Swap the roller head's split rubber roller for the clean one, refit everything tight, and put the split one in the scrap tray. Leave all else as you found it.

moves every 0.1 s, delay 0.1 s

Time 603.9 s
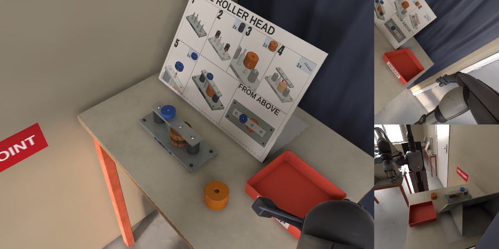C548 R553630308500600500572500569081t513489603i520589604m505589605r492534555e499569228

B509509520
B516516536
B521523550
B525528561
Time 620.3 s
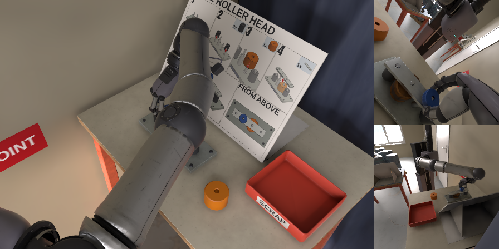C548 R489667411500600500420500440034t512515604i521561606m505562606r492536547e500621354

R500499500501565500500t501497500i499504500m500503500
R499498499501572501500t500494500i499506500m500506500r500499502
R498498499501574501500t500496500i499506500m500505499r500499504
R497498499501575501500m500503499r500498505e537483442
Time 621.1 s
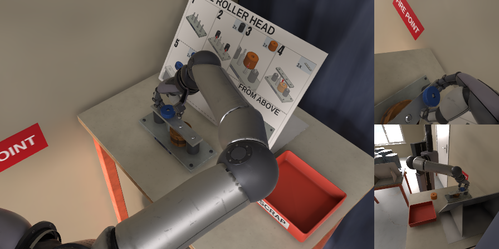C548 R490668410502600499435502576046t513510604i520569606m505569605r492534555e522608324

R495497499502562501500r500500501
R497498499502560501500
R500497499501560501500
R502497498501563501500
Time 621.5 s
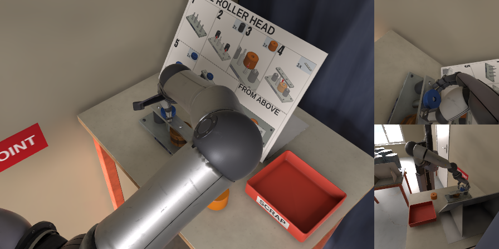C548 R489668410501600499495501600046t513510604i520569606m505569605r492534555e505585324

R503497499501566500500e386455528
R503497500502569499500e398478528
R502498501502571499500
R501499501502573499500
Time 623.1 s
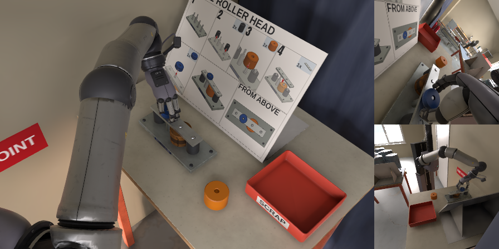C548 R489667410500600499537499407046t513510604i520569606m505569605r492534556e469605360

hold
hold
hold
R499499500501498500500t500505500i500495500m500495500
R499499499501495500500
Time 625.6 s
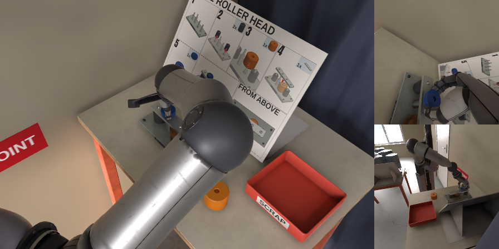C548 R489667410501600500467501594030t511516604i520558605m504560605r492535547e515594323

R502499500500437501500e531565508
R502499500500432501500
R501499499499428502500
R501500499499426502500
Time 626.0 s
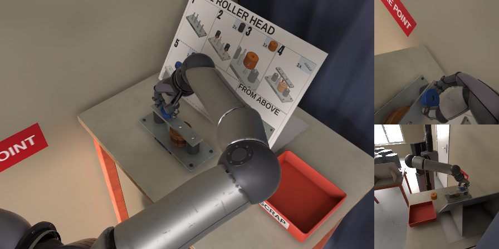C548 R489667411503600500418502557030t514516604i520559605m505559604r492535547e521612327

R501500500499425503500
R501500500499424502500
R501500500499424502500
R500500500498430502500
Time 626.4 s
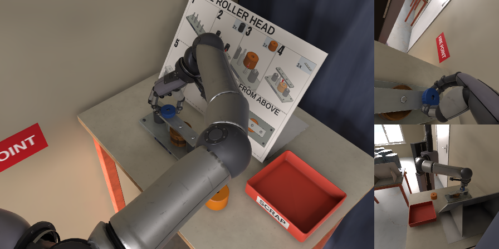C548 R489667411501600502402502479030t515518604i520561605m505561605r492535547e511618344

R500500499498440501500
R500500499498457501500t498517495i498487497m500490497r500501499
hold
hold
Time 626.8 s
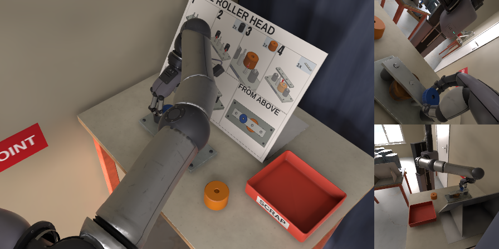C548 R489667411499600501428500431030t514518604i520561605m505561605r492536546e497621355

hold
R500500499
hold
Rt498517496i499488498
R500500499499504500500t499508498i499494499m500495499
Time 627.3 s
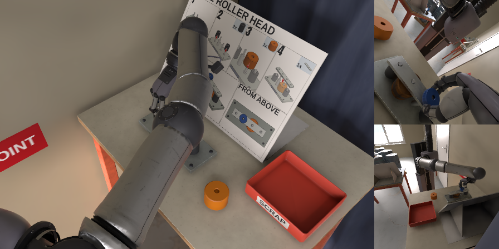C548 R489667411499600501429500429030t514518604i520561605m504561605r492536546e497621356

R500499500499511500500t501500500i500501500m500501500
R500499500499527500500t500499500i500502500m500502500e524499485
R500500500500546500500t500498500i500503500m500503500
R500499499500561500500t500496500i499503500m500503500
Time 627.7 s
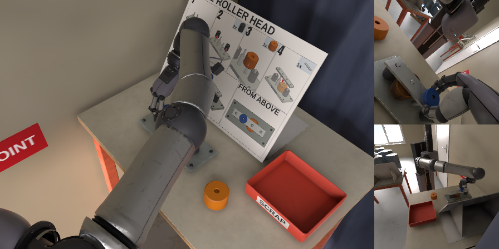C548 R489667411500600500420500441035t514516604i521564606m504563605r492536546e502620352

R500499498500570500500t500494500i499505500m500505500r500499503
R499498497500573501500i499505500r500499504
R498499497500574502500t499497500i500503500m501502500r500499505
R498498498501574502500i500500499r500499505e532482444
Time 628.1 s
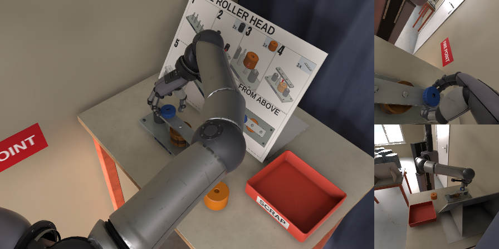C548 R490667411502600501400502509045t513511604i520569606m505568605r492535550e518615336

R498499498501574503500i500499500r500499504
R498499499501572503500r500499503
R496499499502567503500
R495499500502562502500r500500501
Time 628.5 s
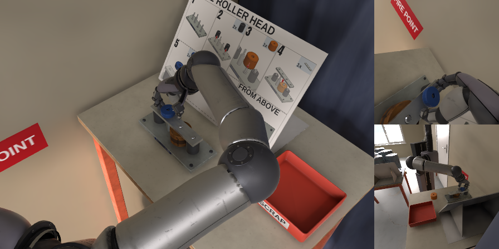C548 R490667410502600500436502577046t513510604i520569605m505568605r492534554e522606323

R496499500501559501500
R498498499501558501500e427423512
R501498499501559501500
R503497498501562500500
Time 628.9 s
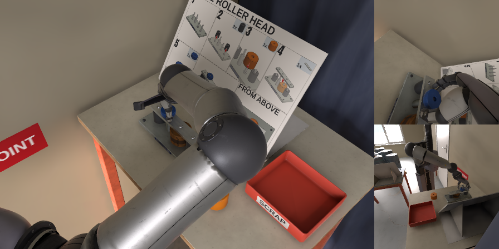C548 R489668410501600499494501600046t513510604i520569606m505568605r492534555e504584325

R503497499501566500500
R503497500502570499500e413483528
R501498501502573499500
R500499501502574499500
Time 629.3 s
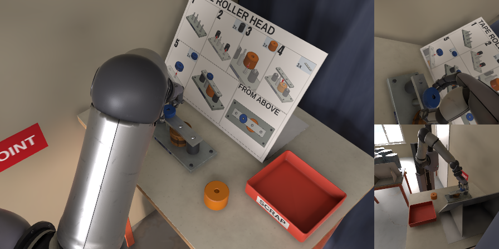C548 R490667410500600500568500574046t513510604i520569606m505568605r492534555e475575334

R498500500501574500500
R497500500500573500500e472528536
R496500499500573500500e482534538
R496501499499573500500e492540539
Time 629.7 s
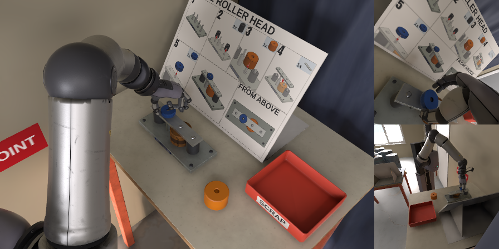C548 R490667410501600501599499512046t513510604i520569606m505568605r492534555e464582344

R497501499500573500500e499544538
R497501499500573501500e507549536
R498500499500569500500e513550531
R498499499499562500500e514547526
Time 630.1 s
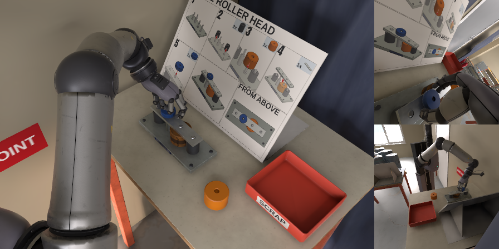C548 R489667410500600501572500431046t513510604i520569606m505568605r492534555e465596356

R498499499499548500500e512538519
R498499499499530500500
R499499499500515500500
hold
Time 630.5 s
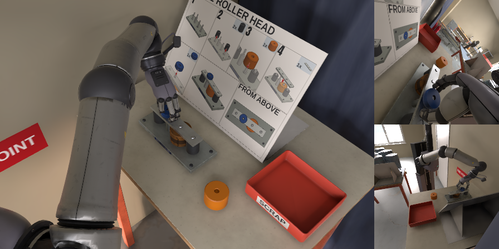C548 R489667411500600500538499408046t513510604i520569606m505568605r492534555e468605360

hold
R499499499
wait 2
R499499499500498500500t500506500i500495500m500495500
R499499499500495500500
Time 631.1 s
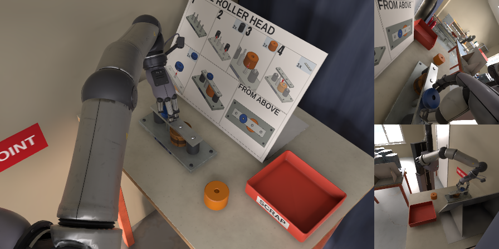C548 R489667410500600500536500407043t513511604i520567606m505567605r492534555e468605360

R499499499500490500500i500495500m500495500
R499499499500485500500t500504500i500495500m500495500
R499499499500474500500t500503500i500494500m500495500
R499499499500463500500t500499500i500499500m500499500
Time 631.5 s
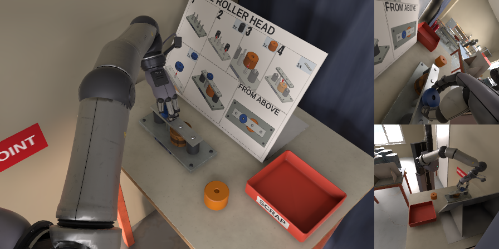C548 R489667410500600500546500411034t513516604i520562606m505562605r492534555e467602359

R500499499500449500500t500507499i500496499m500497499e489462478
R500499499500437500500t500515497i499493498m500494498r500500498e495456471
R499498499500429500500t500517496i499492498m500493497e501453465
R499498499500425499500t500514497i499494499m500494498r500500497e505454462
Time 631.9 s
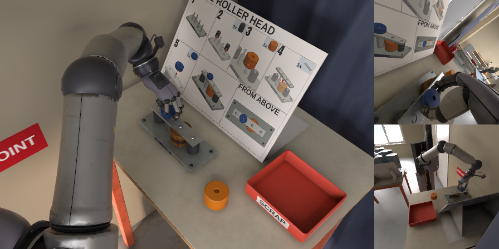C548 R489667410500600500590500456032t513516604i519560605m505561605r492534554e464590352

R499498499500424499500t500516496i500493498m500494498e510458461
R499498499500424499500t500518496m500493498r500500498e517464461
R499498499500424500500t501520495i499492498r500500498e526470462
R499498499500424500500r500500498e537478464
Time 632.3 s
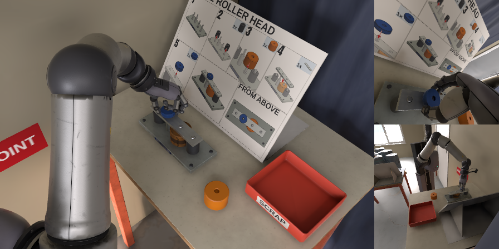C548 R489667410501600500597499526031t513516604i520560605m505561605r492534551e468578340

R499498499500424500500r500500498e550486466
R499498499500425500500e564498468
R499499499500430500500t500519496r500501498
R499499499500435501500
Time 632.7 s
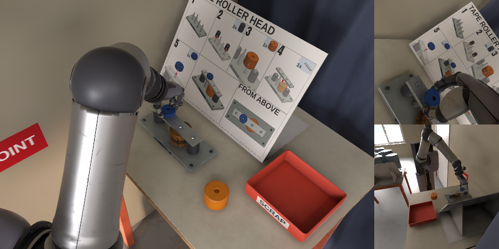C548 R489667410501600499547500588031t514517604i519561605m505561605r492534549e486575330

R499499499501439500500t499515497i500492499
R500499500501441500500t500511497i500494499m500494498r500501499
R501499499501441500500t502513497i500493499m500493498
R502498499501439500500t503516496m500492498r500501499
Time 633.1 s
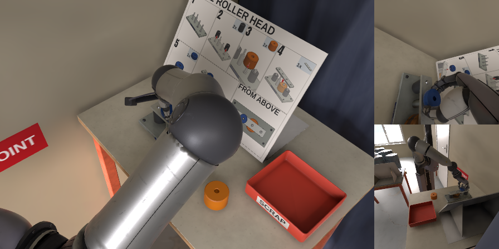C548 R489667410501600499475501597031t511516604i520560605m505561605r492536547e515594322

R502498499501436500500t503519496i499493499m500492498
R501498499501431501500
R500498499501428501500t501521495i498490498m500490498
R500498500501425501500t500520495m500489497
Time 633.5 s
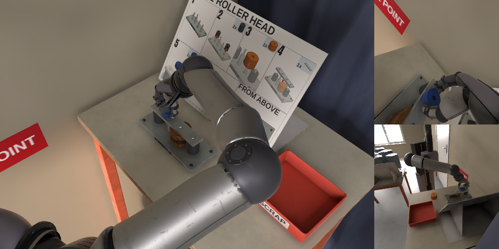C548 R489667410501600499424501565031t514518604i520561606m505562605r492536547e522611327

R499499500500423501500
R499499500500423501500
R499499500500423501500t498518495i499488497
R498499500500430501500
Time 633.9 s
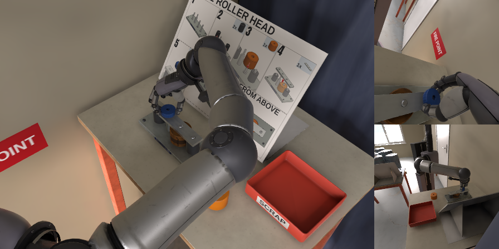C548 R490667410500600501401500490030t514518604i520561606m505562605r492536547e511617344

R498499500500440500500
R497499500499457499500
R497498500499474498500
hold
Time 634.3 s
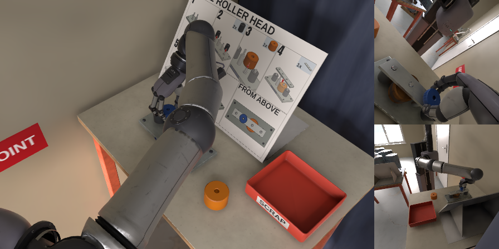C548 R489667410498600501425499434030t513518604i521560605m505562605r492536547e498621355

hold
hold
hold
R498499500500501499500t500519495i498491498m500490497
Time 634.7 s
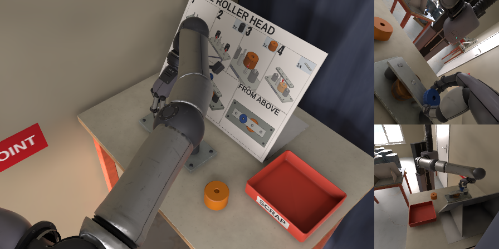C548 R489667410499600500429499429030t513518604i521560605m505561605r492536547e496621356

R498499500500507499500t500509498i499495499m500495498
R498499500500516499500t500499500i501500500m499500500e516500491
R498499500500534499500t500498500i500502500m500502500e532497478
R498499500501551500500t500498500i500503500m500503500
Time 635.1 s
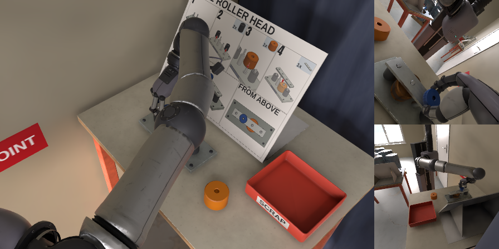C548 R489667410500600500423500436033t513516604i521561605m505562605r492536547e500620354

R499499500501564500500t500497500i499504500m500504500
R499498498501571501500t500495500i499507500m500505500r500499502
R499498498500574501500r500499504
R498498498500574502500i500503500r500499504
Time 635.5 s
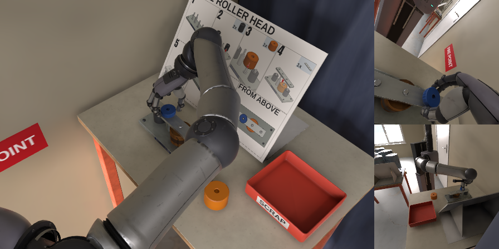C548 R490667411502600500400502507044t513511604i520568605m505568605r492535549e516616338

R498499499501574502500r500499505e526479447
R498499499501573501500r500499504e515472455
R497499499502570501500r500499504
R496498500502566501500i499500500
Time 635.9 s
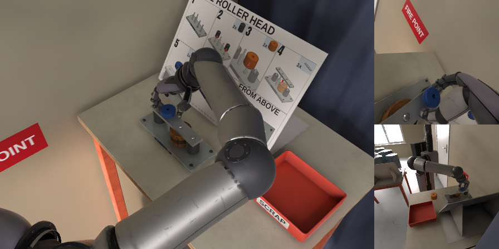C548 R490667410502600499428502569046t513510604i521569605m505568605r492534554e522608324

R495498500502562502500e459429494
R497498500502560502500e433420508
R500498499501561501500e407420518
R503497499501564500500e387433525
